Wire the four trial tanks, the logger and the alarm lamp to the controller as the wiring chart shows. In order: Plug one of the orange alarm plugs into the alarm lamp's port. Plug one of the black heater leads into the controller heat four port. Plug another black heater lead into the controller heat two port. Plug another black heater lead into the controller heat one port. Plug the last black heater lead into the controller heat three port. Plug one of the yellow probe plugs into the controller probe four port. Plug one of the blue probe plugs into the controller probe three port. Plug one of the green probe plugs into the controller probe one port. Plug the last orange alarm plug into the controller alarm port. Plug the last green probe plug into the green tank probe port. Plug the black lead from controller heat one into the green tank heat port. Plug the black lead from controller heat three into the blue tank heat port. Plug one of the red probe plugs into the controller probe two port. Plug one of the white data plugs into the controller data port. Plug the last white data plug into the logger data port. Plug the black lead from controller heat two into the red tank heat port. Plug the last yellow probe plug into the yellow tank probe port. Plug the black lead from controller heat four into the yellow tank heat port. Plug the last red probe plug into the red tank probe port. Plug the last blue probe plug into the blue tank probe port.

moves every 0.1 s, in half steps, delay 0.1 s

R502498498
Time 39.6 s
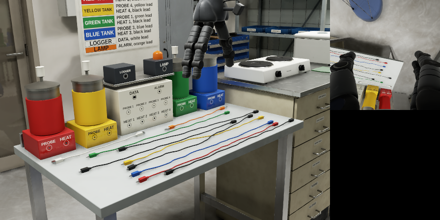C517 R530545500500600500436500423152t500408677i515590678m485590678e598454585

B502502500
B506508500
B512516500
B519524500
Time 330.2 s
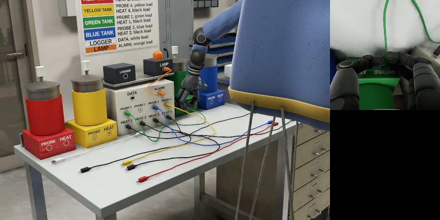C517 R523634703477597506431488429004t500485659i515511660m485513661e627488663

R492494506
hold
hold
hold
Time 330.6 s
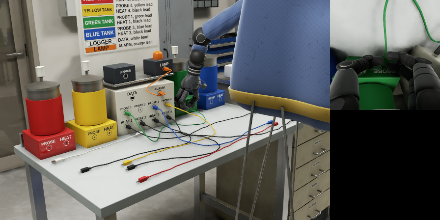C517 R522634704477597506431488429004t500485659i515511660m485513661e626489663

R494494504
hold
R492496504
hold
R492494504
R492494504
hold
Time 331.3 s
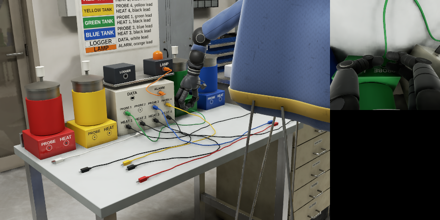C517 R522634704477597506431488429004t500485659i515511660m485513661e626489663

R494494504
R494496504
R492496504
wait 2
R494496504t500512493i500490495m500488494
R496494502t500509495i500493496m500490495
R496494500t500507496i500494497m500492496
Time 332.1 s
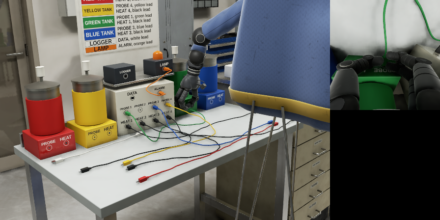C517 R522634704477597506431488429004t500485659i515511660m485513661e626489663

R496496498t500506497i500495498m500493497
Rt500505497i500496498m500494497
Rt500504498
Ri500497499m500495498
Rt500503498i500498499
R498496496m500496498
R500496494
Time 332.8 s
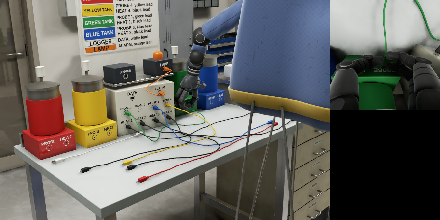C517 R521634704477597506431488429004t500485659i515511660m485513661e626489663

R502496494
R504496492
hold
hold
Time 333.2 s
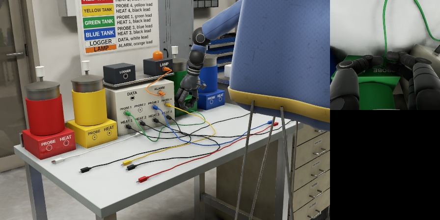C517 R522634704477597506431488429005t500484659i515511660m485512661e626489663

Rt500503499
hold
Rt500502499i500499499m500497499
Rt500501500i500499500m500499500
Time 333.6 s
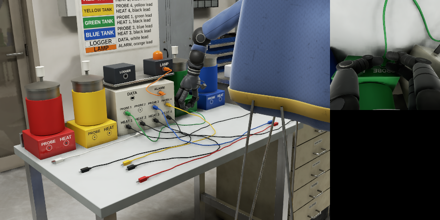C517 R522633704477597506431488429004t500484659i515511660m485512661e627489663

Rt500499500i500501500m500501500
Rt500498500i500503500m500503500
Rt500496500i500504500m500504500
Rt500495500i500505500m500505500
Rt500494499i500509500m500508499
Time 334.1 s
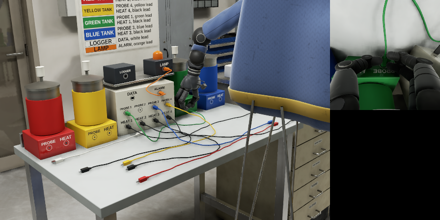C517 R522634704477597506431488429010t500482659i515514660m485515662e627489663

hold
Rm500504499
hold
hold
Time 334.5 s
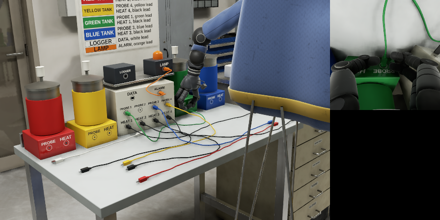C517 R522634704477597506431488429023t500476658i515522660m485522660e627489663

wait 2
R500492496
R502486496
R506480494
R510474492e508488500
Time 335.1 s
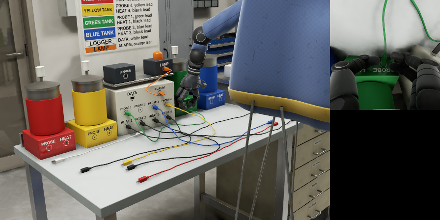C517 R522632703477597506431488429023t500476658i515522660m485522660e627488663

R516470490
R522466484500502498500
R540462475500512498500
R559458465500522498500
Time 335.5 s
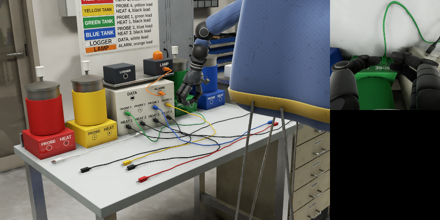C517 R526626701477597506430488430023t500476658i515522660m485522660e632485663

R579458458500524498500e580486486
R587460458498526496500
R579474468498528496500
R568490483498530496500
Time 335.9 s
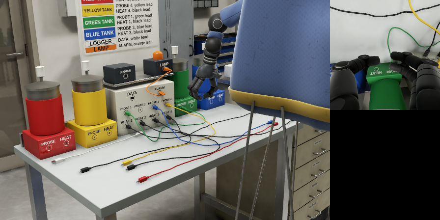C517 R543618693480598510417489445023t500476658i515522660m485522660e650481659

R560496493498532496500
R556498499498532496500
R560498501498532494500e526498491
R562498505500534494500
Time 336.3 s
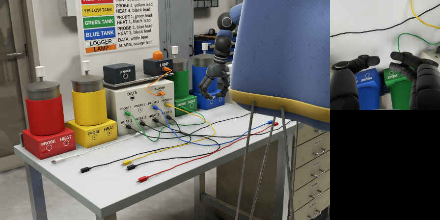C517 R556618692486598513406491466023t500476658i515522660m485522660e661482656

R562500511500534496500
R562504515500534496500
R560500519500534496500
R558500519498534496500
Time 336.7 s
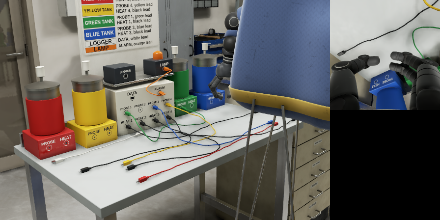C517 R570619695492598516401494491023t500476658i515522660m485522660e668482654

R558500519498532496500
R558502519500532496500
R558504519500534496500
R558506519500534496500
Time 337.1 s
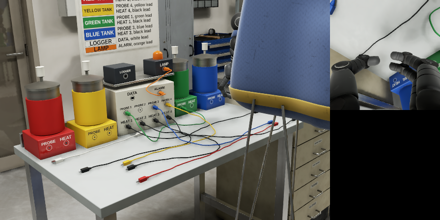C517 R583620700498599516401496516023t500476658i515522660m485522660e673483651

R562506523500534494500e508500498
R567506527500534494500
R567508529500532496500
R569510529500532496500
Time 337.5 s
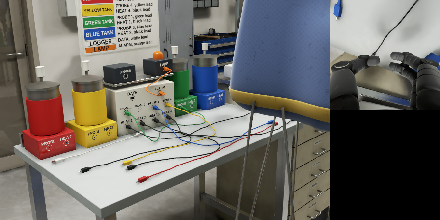C517 R597622706505599515409499540023t500476658i515522660m485522660e676483650

R554512523500534496500
R538516515500532496500
R520524506500524496500e474504513
R508528498500516498500
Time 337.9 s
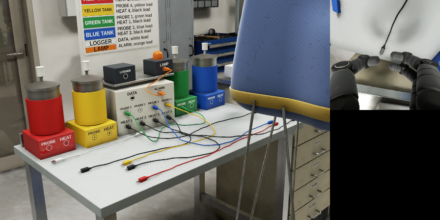C517 R608626711511599512421501561023t500476658i515522660m485522660e677484650

R500530496502512498500
R502530494500508498500
R502524496500506500500
R500516496
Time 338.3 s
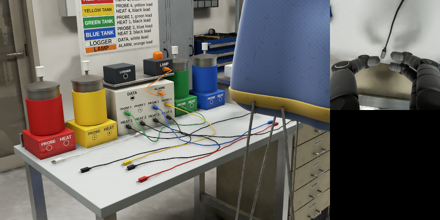C517 R609633711513599510426503567023t500476658i515522660m485522660e672486652

hold
R500498496
hold
hold
R502500498500502500500
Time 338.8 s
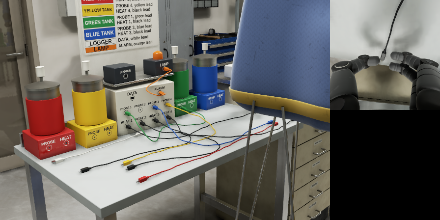C517 R609635710513599511427502568023t500476658i515522660m485522660e671487652

R502504498500504498500
R502510496502506498500
R502512496502508500500
R502512496500506500500
